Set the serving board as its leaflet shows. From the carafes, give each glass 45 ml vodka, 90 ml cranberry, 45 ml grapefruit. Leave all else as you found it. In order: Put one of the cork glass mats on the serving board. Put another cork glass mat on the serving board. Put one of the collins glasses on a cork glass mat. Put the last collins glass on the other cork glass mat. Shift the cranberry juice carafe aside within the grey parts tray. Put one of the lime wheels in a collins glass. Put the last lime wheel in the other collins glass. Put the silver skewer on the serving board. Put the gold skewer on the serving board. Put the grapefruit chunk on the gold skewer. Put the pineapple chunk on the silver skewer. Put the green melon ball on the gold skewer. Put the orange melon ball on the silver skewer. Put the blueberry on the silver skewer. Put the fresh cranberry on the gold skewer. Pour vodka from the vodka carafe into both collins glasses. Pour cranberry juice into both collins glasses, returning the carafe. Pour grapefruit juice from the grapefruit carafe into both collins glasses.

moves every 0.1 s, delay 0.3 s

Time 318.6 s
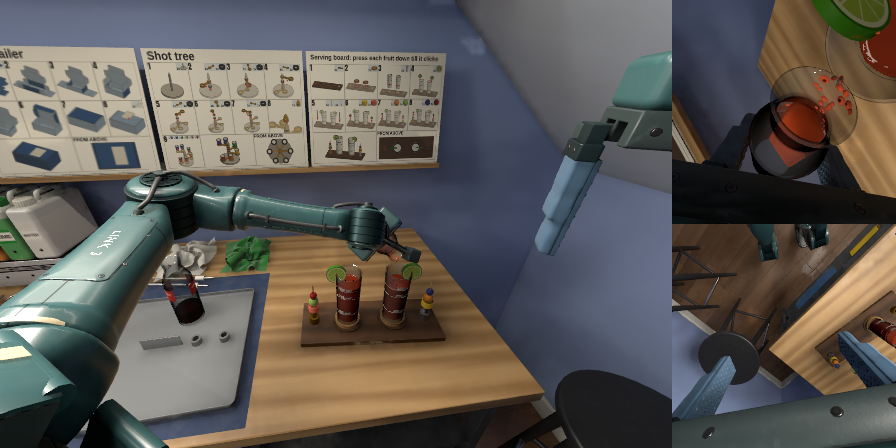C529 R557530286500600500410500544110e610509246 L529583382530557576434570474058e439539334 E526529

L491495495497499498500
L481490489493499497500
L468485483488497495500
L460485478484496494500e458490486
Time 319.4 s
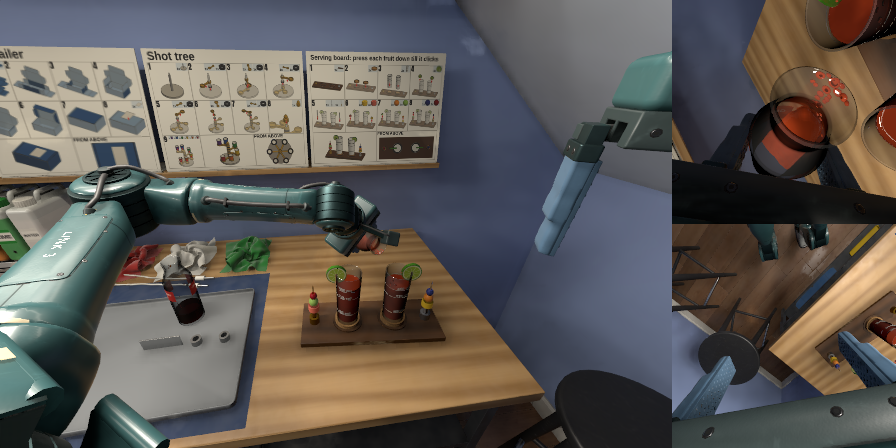C529 R557530286500600500410500544110e610510246 L515578374532568566441569458058e426537331 E526529

L452493473482496492500
L452495472482496491500
L452498471483496491500
L452499470483496492500
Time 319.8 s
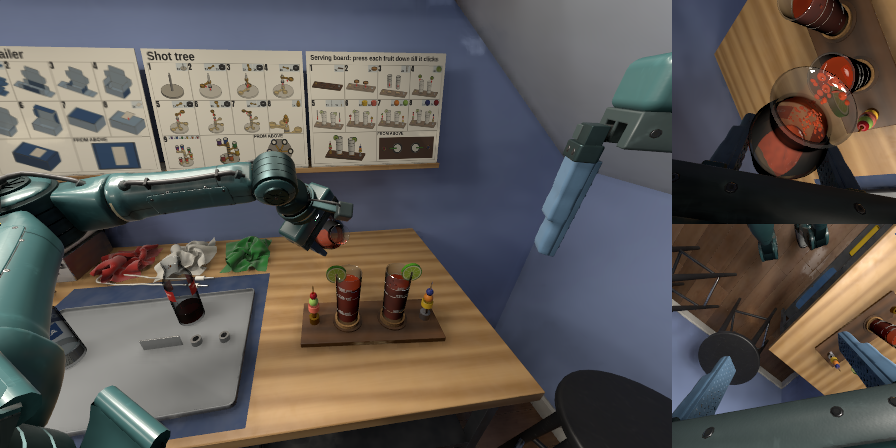C529 R557530286500600500410500544110e610509246 L496572364536580548451560438058e406536320 E526529

L453499470482496492500
L453499471482496491500
L453502472482496491500
L453507473482496491500e481519453
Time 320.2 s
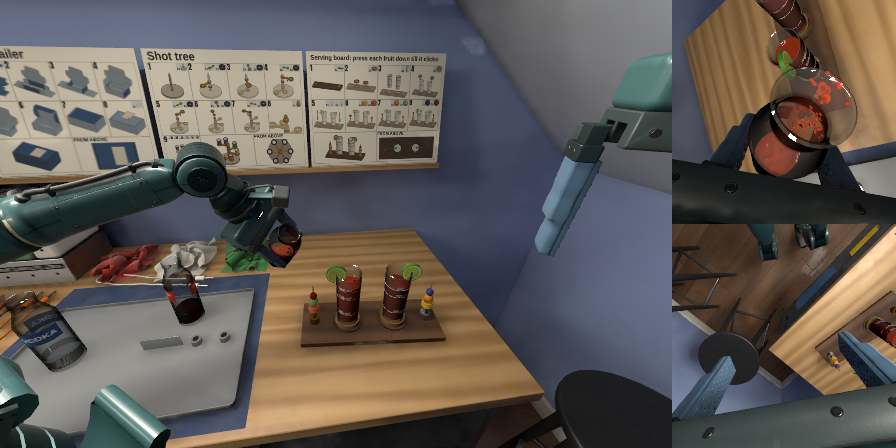C529 R557530286500600500410500544110e610509246 L476572352544584530462548421058e388542303 E526529

L457516475483496490500
L461524477483496490500
L463532478484496490500
L464535480485496490500e495511462
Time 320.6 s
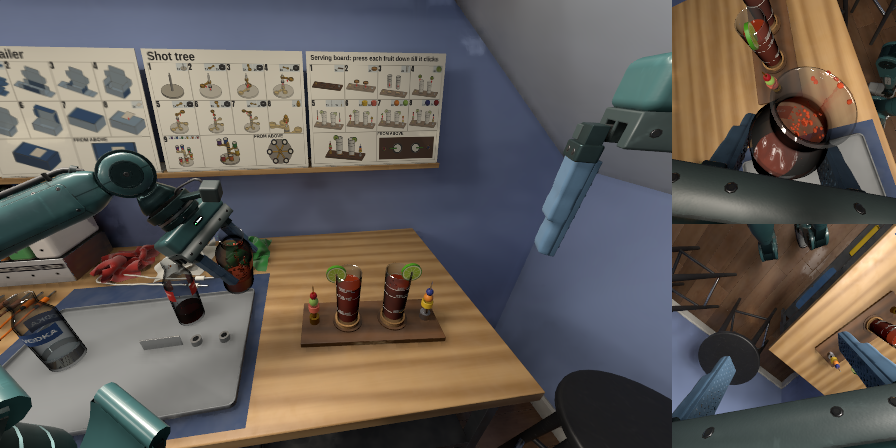C529 R557530286500600500410500544110e610509246 L457573341555583512472531409058e378549284 E526529

L464538481485495491500e498510469
L467538481486496491500e499506474
L474535485489497493500e500504483
L482529489492498495500e500503490
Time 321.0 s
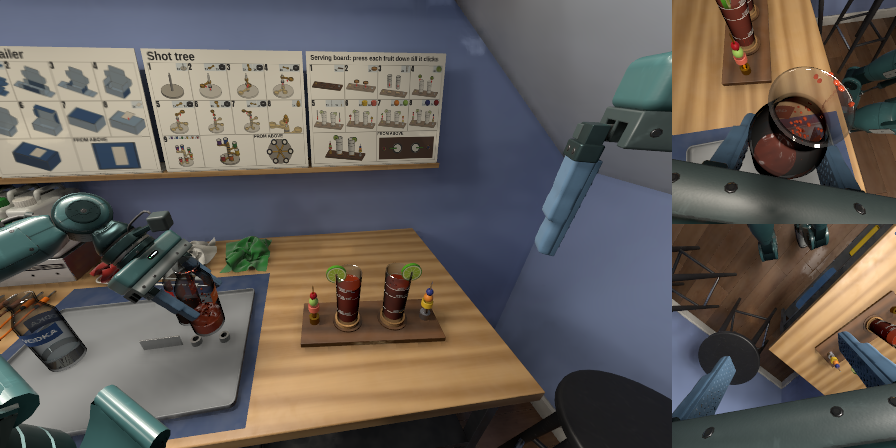C529 R557530286500600500410500544110e610509246 L441587332566575497481513403057e374555267 E526529

L491523494495499498500e500502497
L497520497
L500514499
L500509500
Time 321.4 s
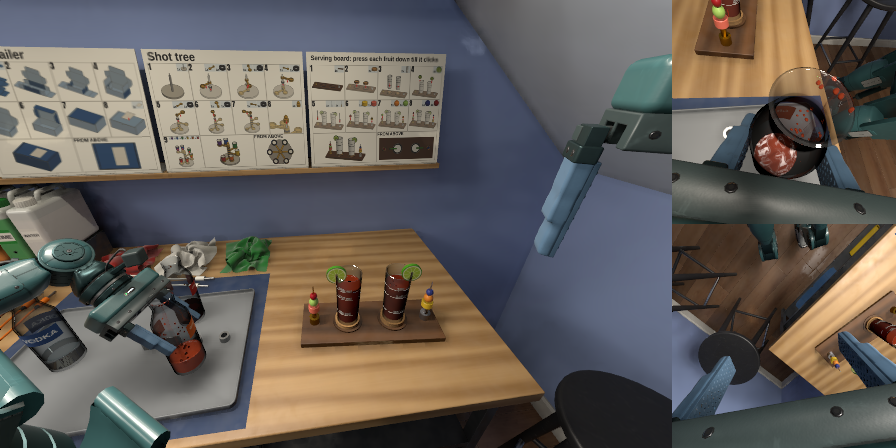C529 R557530286500600500410500544110e611509246 L432601326574567490486500401057e374557259 E526529

hold
hold
L500500500
hold
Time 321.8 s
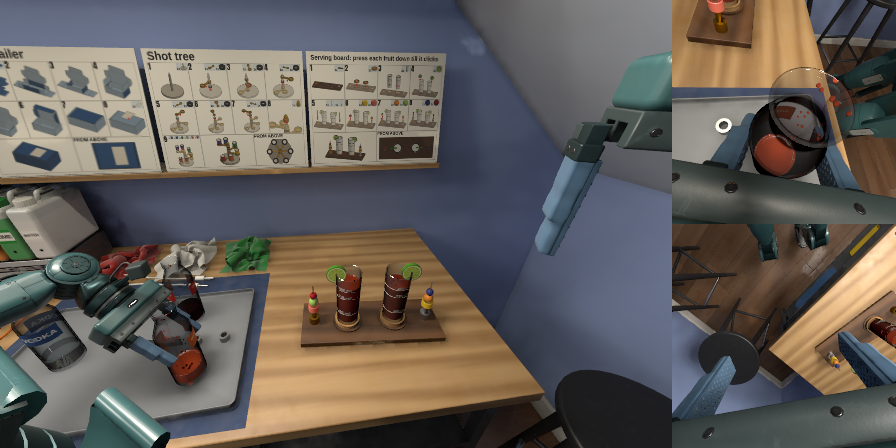C529 R557530286500600500410500544110e610509246 L431606326573567489486499401057e374557259 E526529

hold
hold
L500500500500500500519
hold
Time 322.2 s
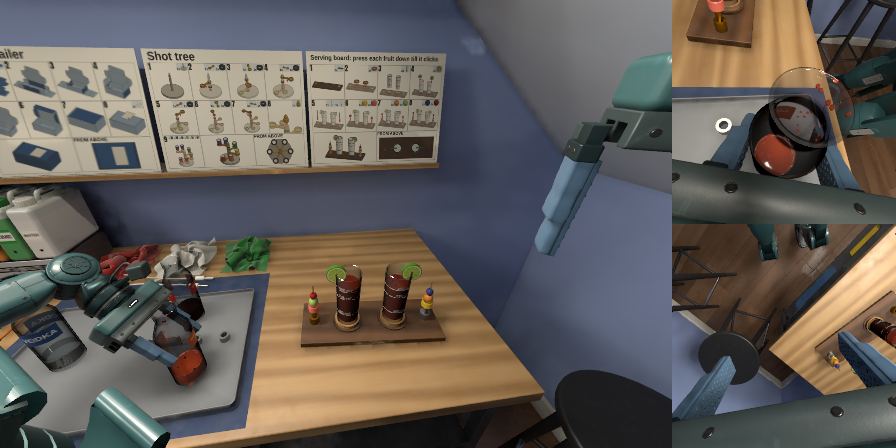C529 R557530286500600500410500544110e610509246 L431606326573567489486499401057e374557259 E526529

hold
hold
hold
hold
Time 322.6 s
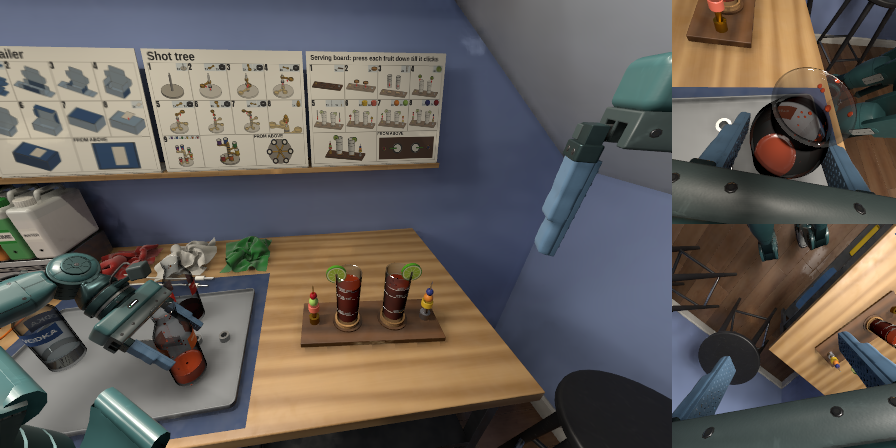C529 R557530286500600500410500544110e610509246 L431606326573567489486499401074e374557259 E526529

L487497501
L473493503
L464491504
L464488502500500500513e500500497
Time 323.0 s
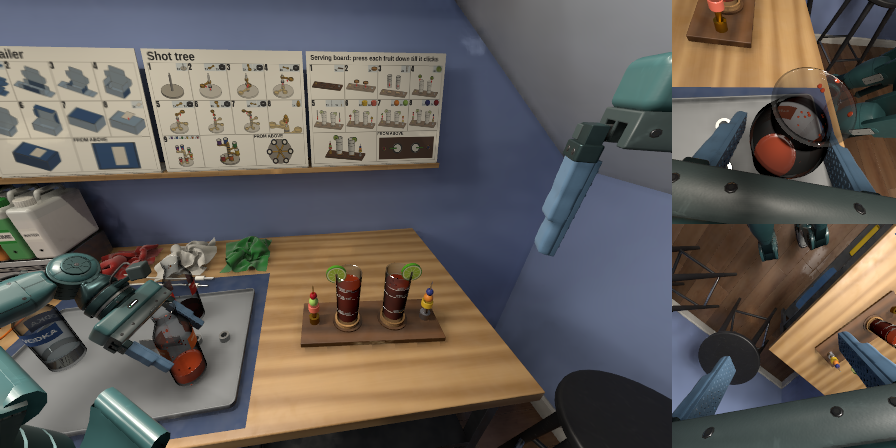C529 R557530286500600500410500544110e610509246 L431606326573567489486499401076e374557259 E526529

L471475496e500501492
L480462490e500499488
L485453485e500497486
L487450484e501498486
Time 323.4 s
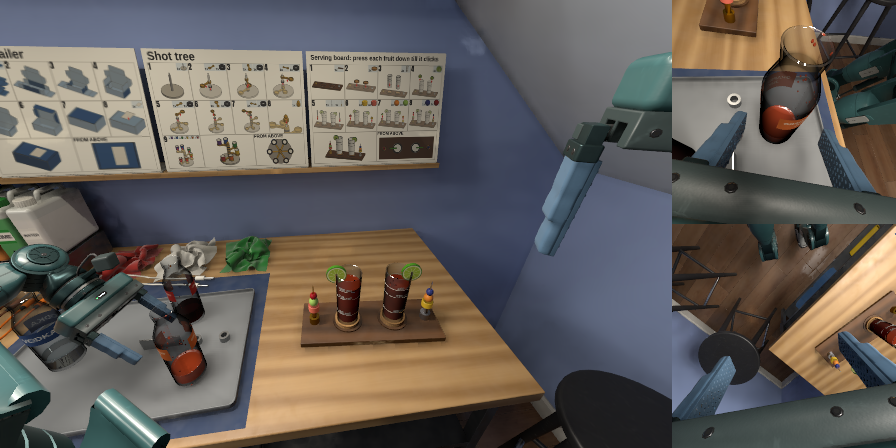C529 R557530286500600500410500544110e610509246 L417602327573567489486500401082e374556258 E526529

L489455484
L491462486
L493472489
L496481493
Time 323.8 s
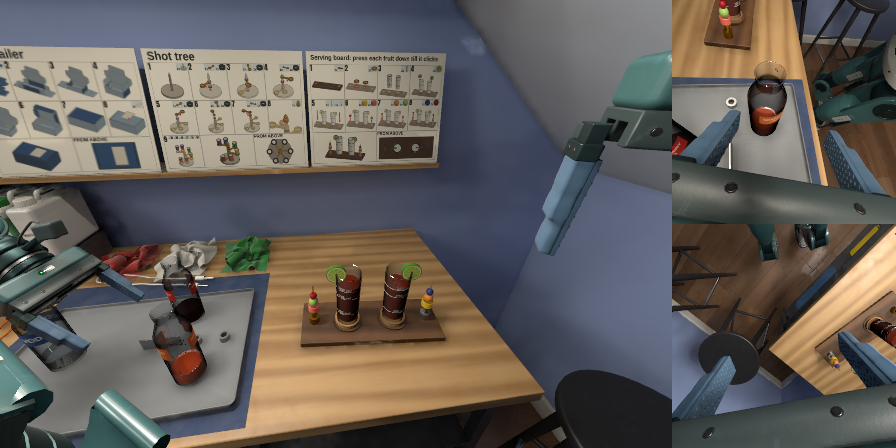C529 R556530286500600500410500544110e610510246 L410583321573567490486500401089e374556253 E526529

L498489497e499490499
L499493499e499489498
Le499492500
hold
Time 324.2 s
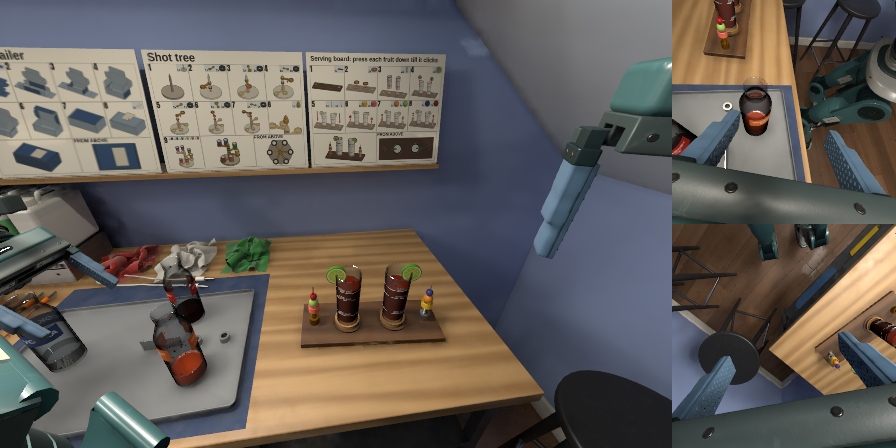C529 R557531286500600500410500544110e611510246 L407572317573567489486500401089e374555250 E526529

hold
hold
hold
hold
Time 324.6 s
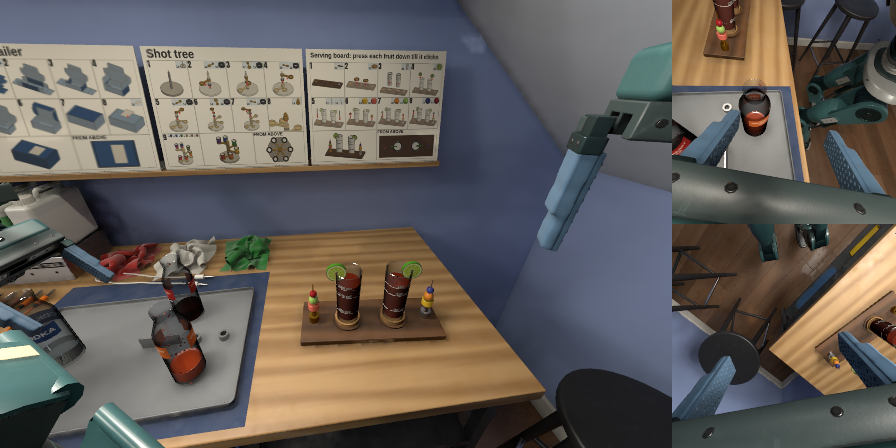C529 R557529286500600500410500544110e610509246 L407569317573567489486499401089e374550250 E526529

hold
hold
hold
hold
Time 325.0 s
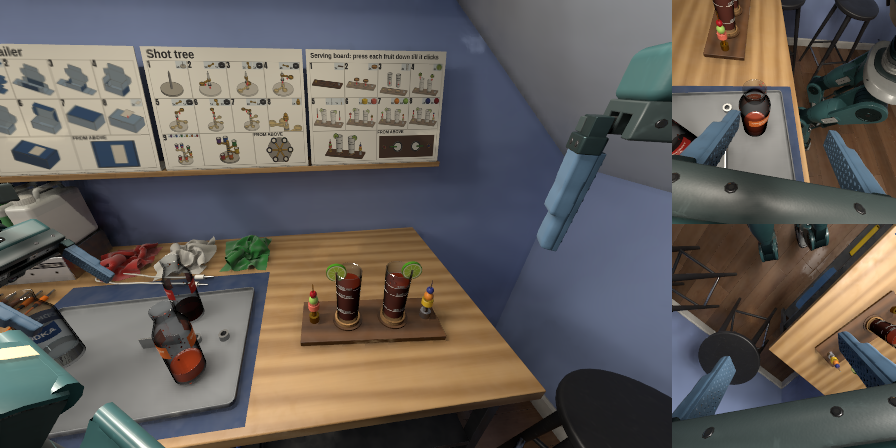C529 R557529286500600500410500544110e610509246 L407569317573567489486499401089e374550250 E526529

hold
hold
hold
hold
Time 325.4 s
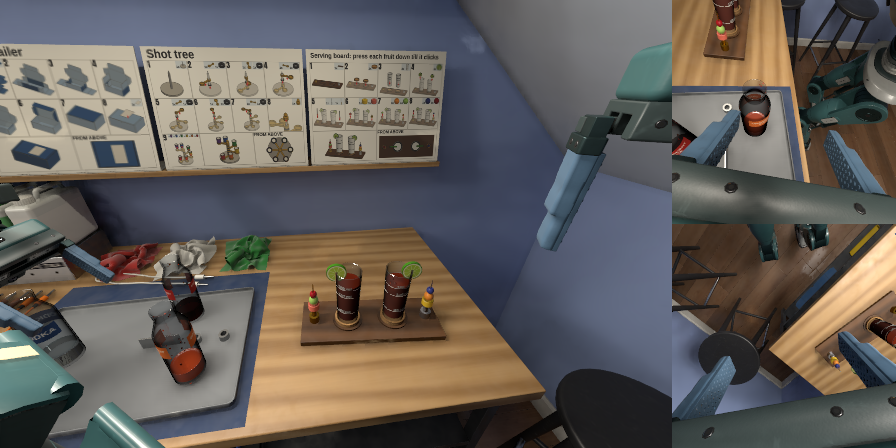C529 R557529286500600500410500544110e610509246 L407569317573567489486499401089e374550250 E526529

hold
hold
hold
hold
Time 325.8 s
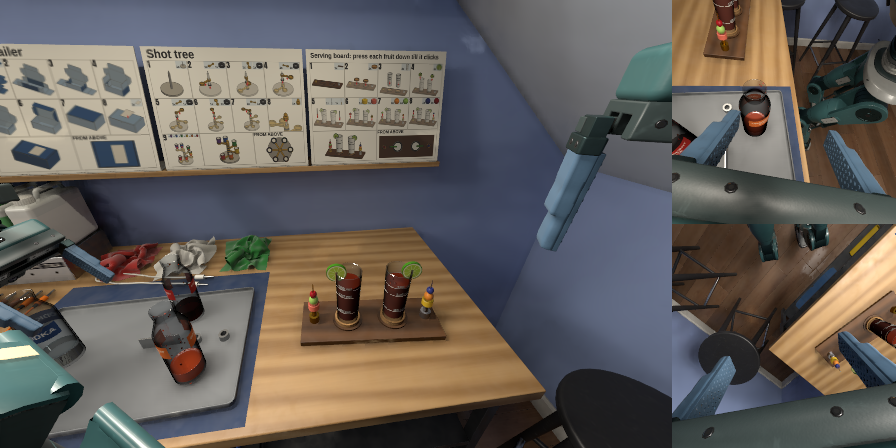C529 R557529286500600500410500544110e610509246 L407569317573567489486499401089e374550250 E526529

done
